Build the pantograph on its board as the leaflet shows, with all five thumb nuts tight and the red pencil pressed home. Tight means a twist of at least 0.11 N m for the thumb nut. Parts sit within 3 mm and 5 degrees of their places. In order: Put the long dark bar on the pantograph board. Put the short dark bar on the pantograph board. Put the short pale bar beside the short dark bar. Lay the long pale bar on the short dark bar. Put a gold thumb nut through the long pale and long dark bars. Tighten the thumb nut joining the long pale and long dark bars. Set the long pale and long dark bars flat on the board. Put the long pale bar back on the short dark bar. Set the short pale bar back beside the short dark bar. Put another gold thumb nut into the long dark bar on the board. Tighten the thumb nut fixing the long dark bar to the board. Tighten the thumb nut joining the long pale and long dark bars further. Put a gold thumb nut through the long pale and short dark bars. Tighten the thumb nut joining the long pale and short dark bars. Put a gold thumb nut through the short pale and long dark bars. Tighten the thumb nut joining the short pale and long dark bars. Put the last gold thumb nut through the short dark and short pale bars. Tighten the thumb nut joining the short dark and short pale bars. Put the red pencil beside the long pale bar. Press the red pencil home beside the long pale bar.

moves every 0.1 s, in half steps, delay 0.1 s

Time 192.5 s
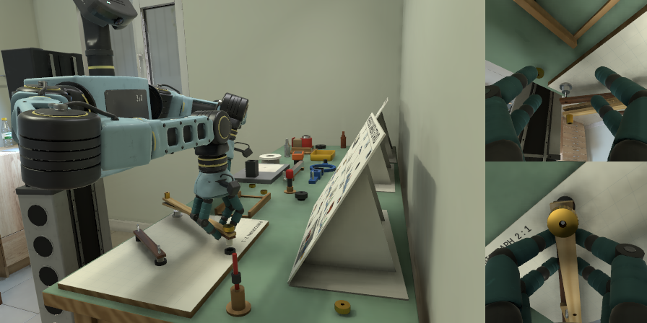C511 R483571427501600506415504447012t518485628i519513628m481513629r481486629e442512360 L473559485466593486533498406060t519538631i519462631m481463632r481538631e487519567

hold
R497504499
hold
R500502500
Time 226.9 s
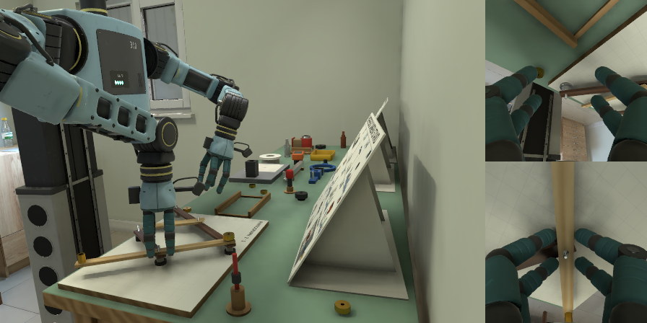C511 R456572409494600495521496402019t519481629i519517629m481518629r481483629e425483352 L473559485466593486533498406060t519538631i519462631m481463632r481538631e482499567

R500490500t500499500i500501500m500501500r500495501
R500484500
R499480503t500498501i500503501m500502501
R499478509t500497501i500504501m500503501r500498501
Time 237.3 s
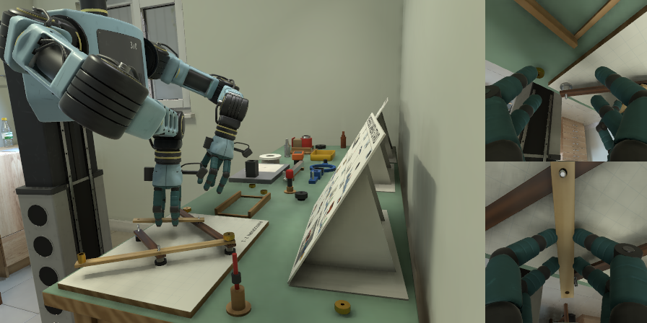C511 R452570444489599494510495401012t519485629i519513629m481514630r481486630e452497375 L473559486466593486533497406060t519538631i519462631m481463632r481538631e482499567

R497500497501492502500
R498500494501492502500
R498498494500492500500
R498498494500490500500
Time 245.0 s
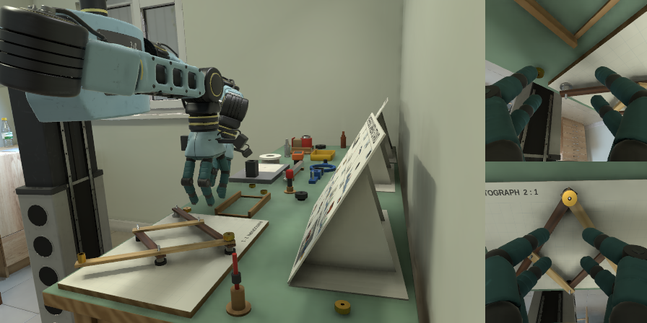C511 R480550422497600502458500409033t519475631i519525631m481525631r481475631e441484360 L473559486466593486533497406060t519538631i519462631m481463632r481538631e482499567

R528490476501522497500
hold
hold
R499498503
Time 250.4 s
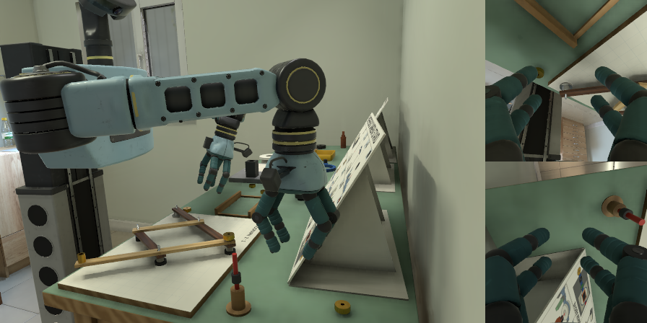C511 R517554369502600502414501552033t519475631i519525631m481525631r481475631e442501359 L473559485466593486533498406060t519538631i519462631m481463632r481538631e486515567

R526518469499544498500
R520512477499532498500
hold
hold
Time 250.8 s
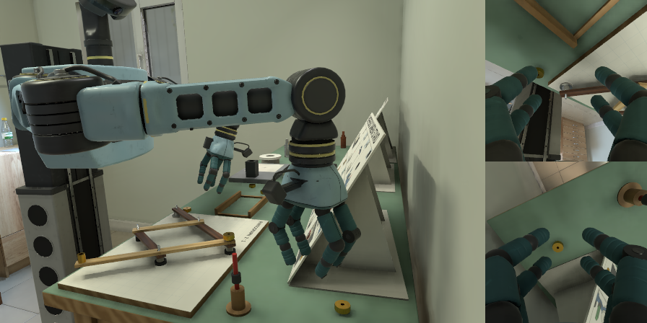C511 R522557364502600501430501572033t519475631i519525631m481525631r481475631e446502362 L473559485466593486533498406060t519538631i519462631m481463632r481538631e486515567

hold
hold
hold
hold
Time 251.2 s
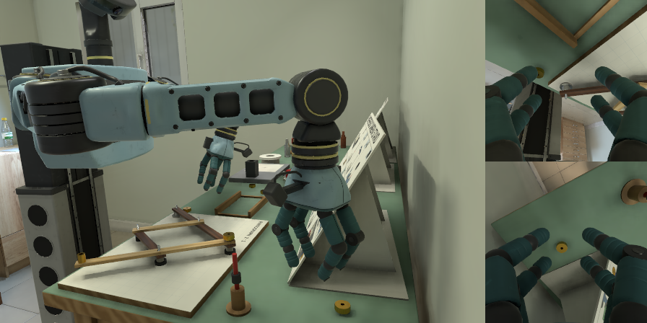C511 R523557364503600501432501573033t519475631i519525631m481525631r481475631e446502362 L473559485466593486533498406060t519538631i519462631m481463632r481538631e486515567

R499496503
hold
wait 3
R503512503500504500500
R508524506500508500500i500501500m500501500
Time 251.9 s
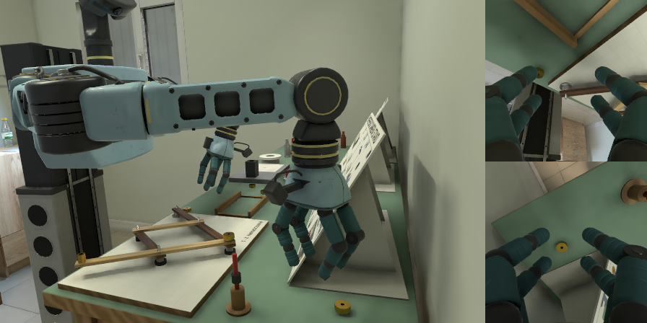C511 R523557364503600501432501573033t519475631i519525631m481525631r481475631e446502362 L473559485466593486533498406060t519538631i519462631m481463632r481538631e486515567

R511534509500512500500
R513534508500514500500
R511534509500514500500
R511534509500512500500t500499500
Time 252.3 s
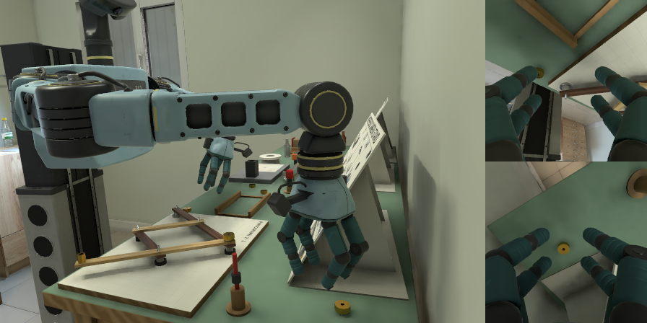C511 R525562365503600501436501577034t519475631i519525631m481525631r481475631e448503364 L473559485466593486533498406060t519538631i519462631m481463632r481538631e486515567

R511534509498512501500
R512536511498512501500
R511536509498514501500
R511534509499512498500
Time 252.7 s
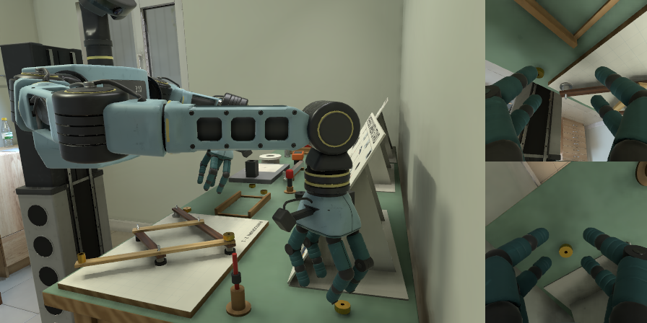C511 R527568366502600500442501582035t519474631i519526631m481525631r481475631e451506367 L473559485466593486533498406060t519538631i519462631m481463632r481538631e486515567

R506524506
R501512504
R499502503500502500500
hold
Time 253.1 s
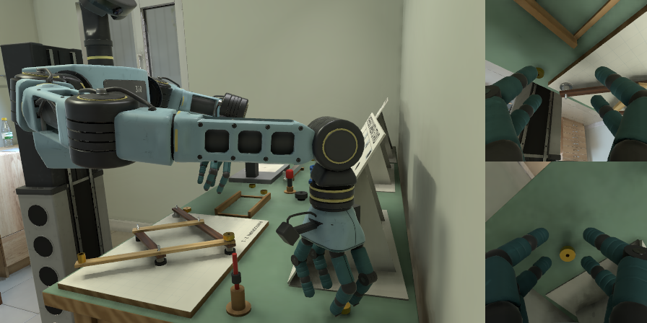C511 R529572367502600500446501584035t519474631i519526631m481525631r481475631e453508369 L473559486466593486533498406060t519538631i519462631m481463632r481538631e486515567

hold
R498498501
hold
R499502503
R500508506499500498500
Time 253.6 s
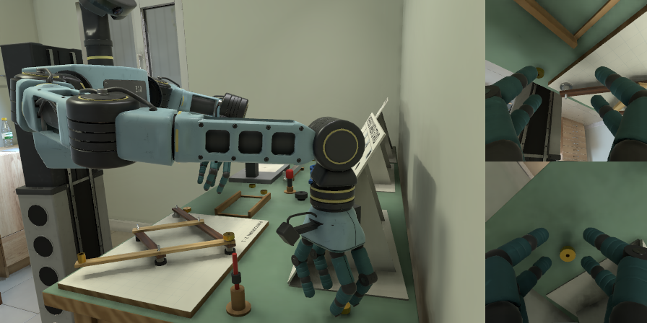C511 R529573367502600500447501585035t519474631i519526631m481525631r481475631e453508369 L473559486466593486533498406060t519538631i519462631m481463632r481538631e486515568

R502514508
R505518509
R505516509499498498500
R502514508
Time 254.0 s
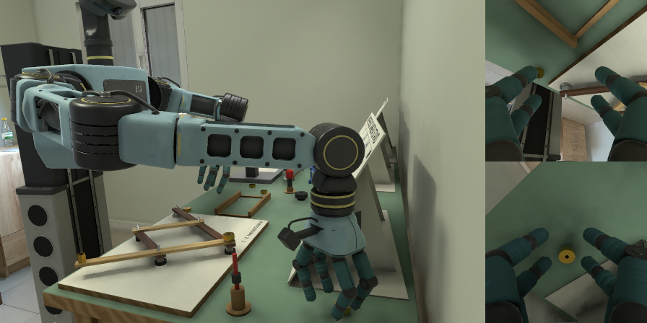C511 R530575368503600500447501585035t519474631i519526631m481525631r481475631e454509370 L473559485466593486533498406060t519538631i519462631m481463632r481538631e486515567

R501510504
R498508501
R498508501
R496508501
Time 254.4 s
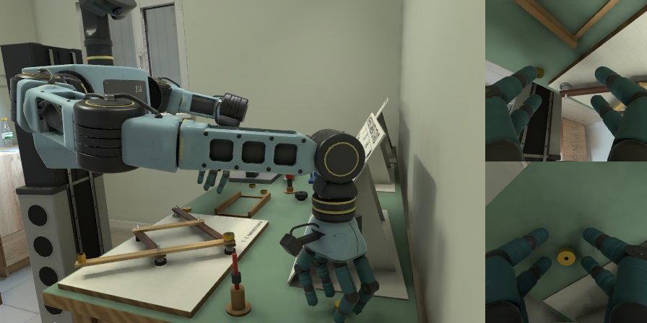C511 R531577369503600500446502584035t519474631i519526631m481525631r481475631e454510370 L473559486466593486533498406060t519538631i519462631m481463632r481538631e486515567

hold
R498502501
R498500501
hold
hold
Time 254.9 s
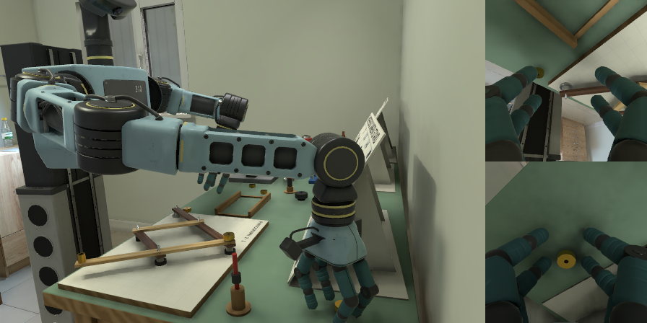C511 R531578369503600500446502584035t519474631i519526631m481525631r481475631e454510371 L473559485466593486533498406060t519538631i519462631m481463632r481538631e486515567

hold
Rt500501500i500499500
R499502503m500499500
Rt500504499i500494499m500494499r500506499
R497504503t500501500i500499500m500499500r500500501
R496502501r500500501
R496502501
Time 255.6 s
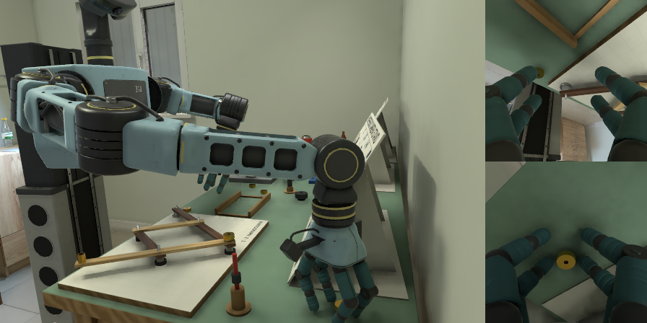C511 R531579369503600500446502584030t519477631i519523631m481523631r481477631e454511371 L473559486466593486533498406060t519538631i519462631m481463632r481538631e486515567

R498502501
R498500501
hold
hold
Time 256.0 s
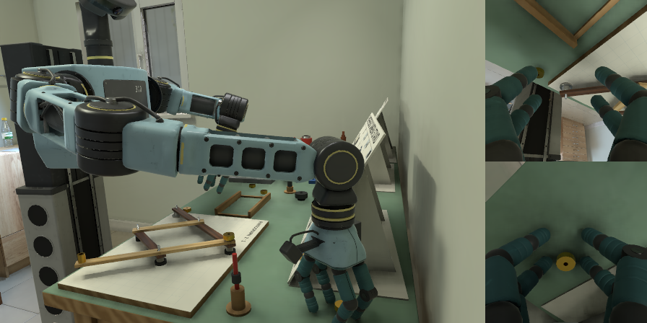C511 R531580369503600500446502584032t519476631i519524631m481524631r481476631e454511371 L473559486466593486533498406060t519538631i519462631m481463632r481538631e486515567

Rt500502500i500497500m500497500r500504499
Rt500506498i500492498m500492498r500510497
Rt500502499i500497499m500497499r500504499
Rt500506499i500492498m500492498r500508498
Rt500502501i500498501m500498501r500502501
Rt500503501m500503501r500497501
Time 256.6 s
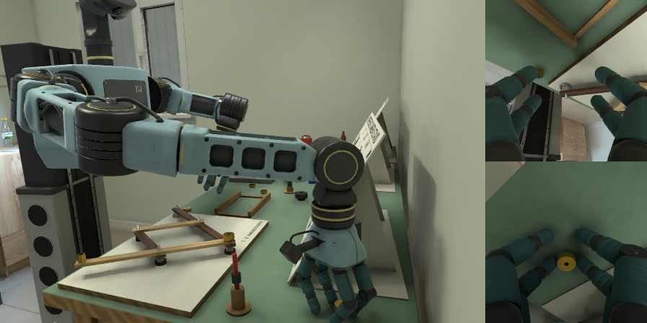C511 R531580369503600500446502584023t519480630i519519630m481519630r481481630e454511371 L473559486466593486533498406060t519538631i519462631m481463632r481538631e486515567

Rt500503501i500499502r500497501
Rt500504501i500497501
Rt500505500i500496500
Rt500505500i500495500
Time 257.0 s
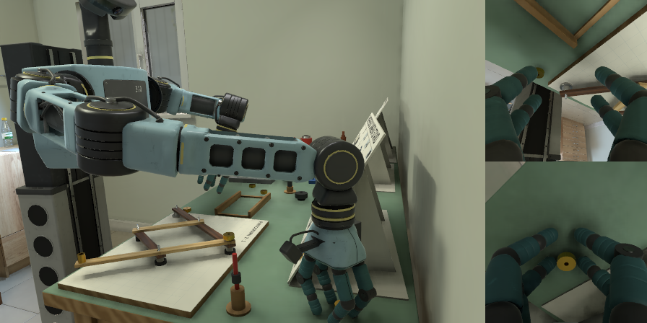C511 R531580369503600500446502584015t519485631i519516631m481521631r481480631e454511371 L473559486466593486533498406060t519538631i519462631m481463632r481538631e486515567

Rt500506500i500495500
Rt500505500i500495500
Rt500506500i500495500
Ri500495500
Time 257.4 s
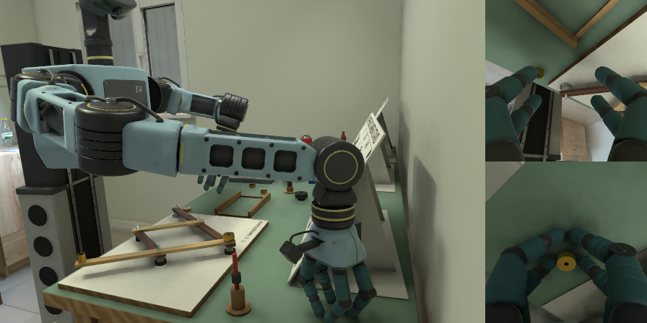C511 R531580369503600500446502584003t519491631i519510631m481522631r481480631e454511371 L473559486466593486533498406060t519538631i519462631m481463632r481538631e486515567

Rt500501500i500498500m500499500r500502500
Rt500505497i500492496m500491498r500509497
Rt500502499i500496499m500496500r500504500
Rm500496501r500504501
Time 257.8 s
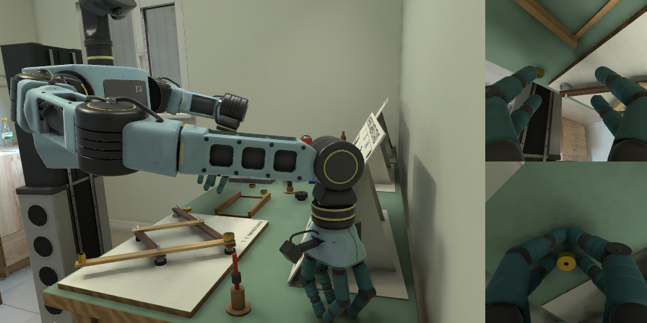C511 R531579369503600500446502584000t519494631i519507631m481520631r481482631e454511371 L473559486466593486533498406060t519538631i519462631m481463632r481538631e486515567

Rt500504499i500494498m500496499r500504499
Rt500508496i500488494m500490496r500510496
Rt500511494i500483491m500485494r500515493
hold
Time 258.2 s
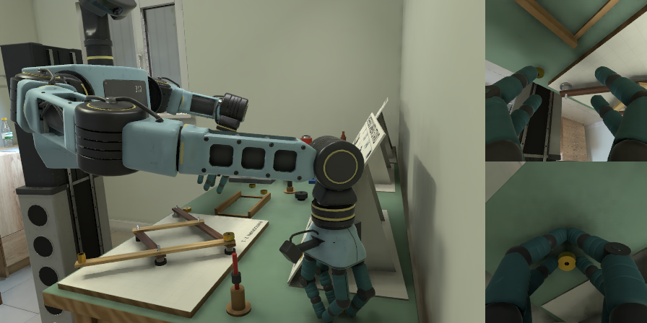C511 R531579369503600500446502584000t519495631i519507631m481518631r481484631e454511371 L473559486466593486533498406060t519538631i519462631m481463632r481538631e486515567

hold
hold
R498494501
R498492501
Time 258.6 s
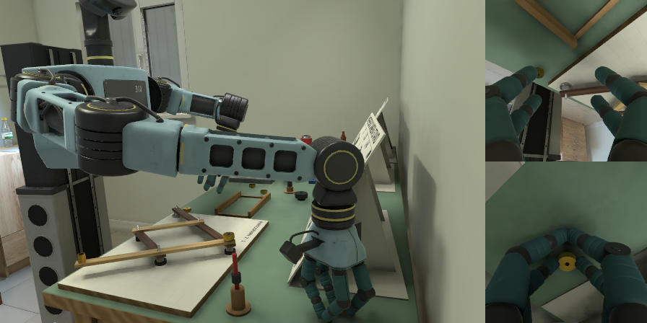C511 R531580369503600500446502584000t519496630i519506631m481518631r481485630e454511371 L473559485466593486533498406060t519538631i519462631m481463632r481538631e486515567

R498488501
R498488501
R498488501
R498490501
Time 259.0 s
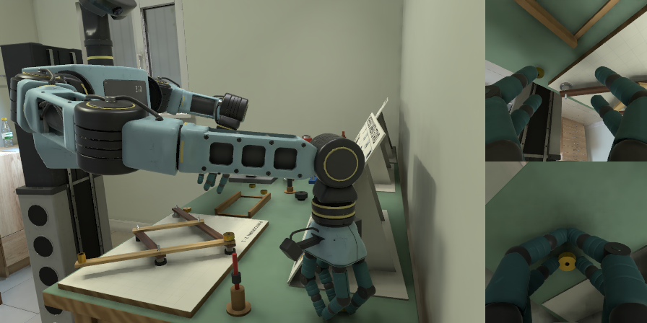C511 R531578369503600500446502584000t519496630i519506631m481518631r481485630e454510371 L473559486466593486533498406060t519538631i519462631m481463632r481538631e486515567

R498492501
hold
hold
hold
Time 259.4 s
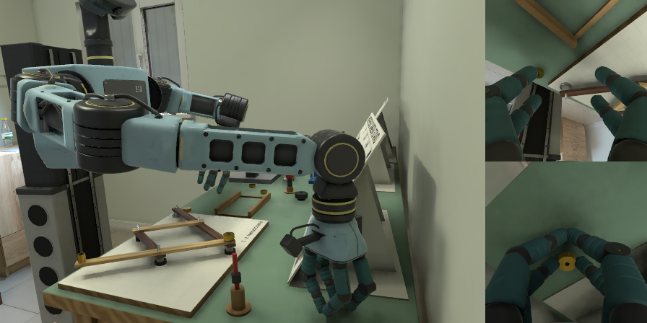C511 R531577368503600500446502584000t519496630i519506631m481518631r481485630e454510370 L473559486466593486533498406060t519538631i519462631m481463632r481538631e486515568

R494488500
R489478497
R485468494
R483464493
R483462493
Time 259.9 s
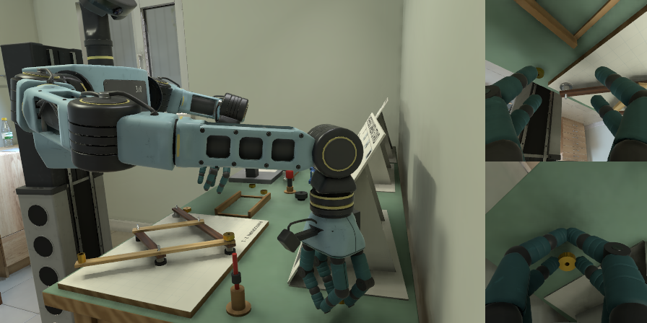C511 R530575368503600500446502584000t519496630i519506631m481518631r481485630e453509369 L473559486466593486533498406060t519538631i519462631m481463632r481538631e486515568

R483462493
R481460494501494502500
R482456495501488502500
R480452496501482502500
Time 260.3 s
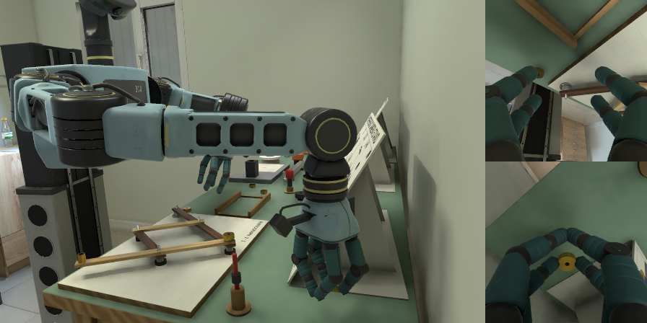C511 R527568366503600500446502584000t519496630i519506631m481518631r481485630e450506366 L473559485466593486533498406060t519538631i519462631m481463632r481538631e486515568

R480448498500480500500
R480448496500478500500
R479448499500478500500
R473456515501476502500e483478487
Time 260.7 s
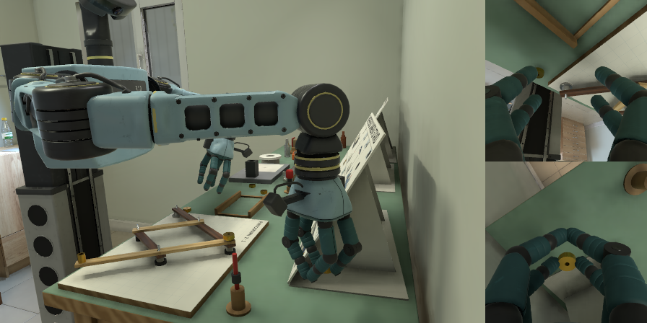C511 R524561366503600500438502579000t519496630i519506631m481518631r481485630e447503363 L473559485466593486533498406060t519538631i519462631m481463632r481538631e486515568

R469464533501474502500
R464468545501472502500
R464470550501470502500
R462470552500470500500
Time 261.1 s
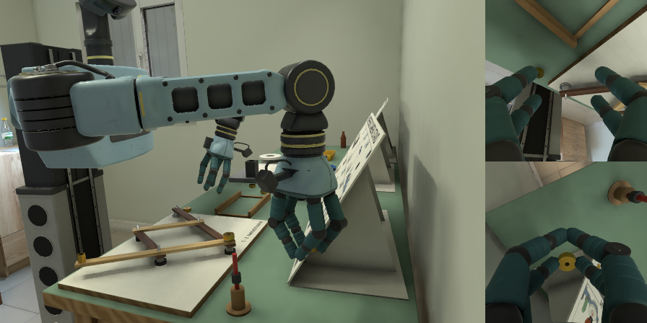C511 R519554369503600500426502567000t519496630i519506631m481518631r481485630e443500360 L473559485466593486533498406060t519538631i519462631m481463632r481538631e486515567

R464472552501470502500
R469480552503470501500
R475488552503470501500
R479494551503470501500
